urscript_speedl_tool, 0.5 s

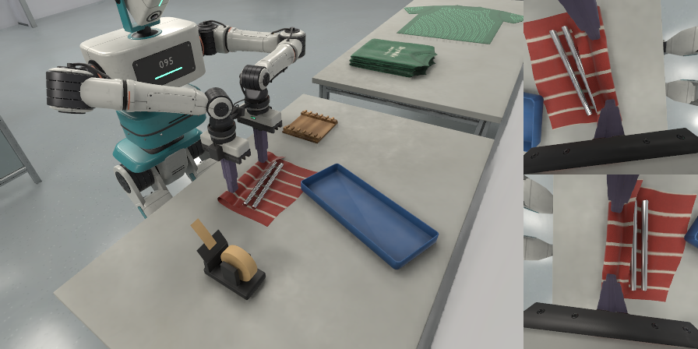R -131 632 729, 1 100 0, 80 -1 -60, 0. L -46 632 859, 0 100 0, -80 0 60, 0. Base. Camera 659, -5 63 77, 100 8 0

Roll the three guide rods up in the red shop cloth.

speedl(in_tool([0.000, -0.017, 0.000, 0.00, 0.00, 0.00]), a=5) # right
rq_move(255) # right
speedl(in_tool([-0.001, 0.017, -0.002, 0.00, 0.00, 0.00]), a=5) # left
rq_move(255) # left
set_base([0.000, 0.000, 0.000])
